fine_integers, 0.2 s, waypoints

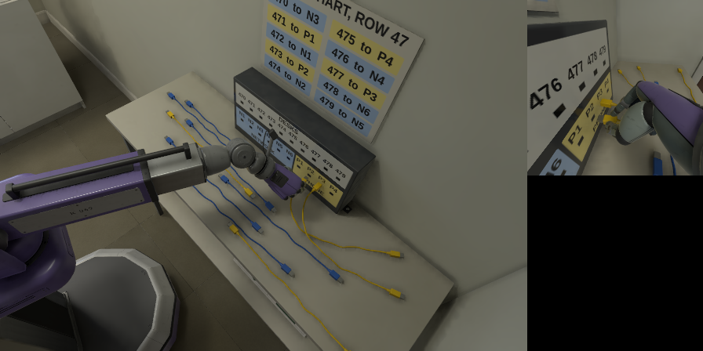R 780 -188 84, 63 11 -77, 18 -98 0, 0, tips 15 35 121, 16 59 122, 7 32 70, -7 29 64, -17 31 56. Base. Camera 379 -552 873, 33 46 -82, 85 -52 5
78035,-18832,8425,-28873,-2608,-10480,0,1510,3520,12125,1613,5944,12174,692,3220,6987,-748,2875,6392,-1657,3090,5610,0,0,0

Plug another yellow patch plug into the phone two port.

78727,-18575,8316,-29243,-2123,-10195,58,1799,5491,11322,1911,4045,11474,688,3215,6968,-795,2819,6344,-1598,3089,5673,-40,-14,1
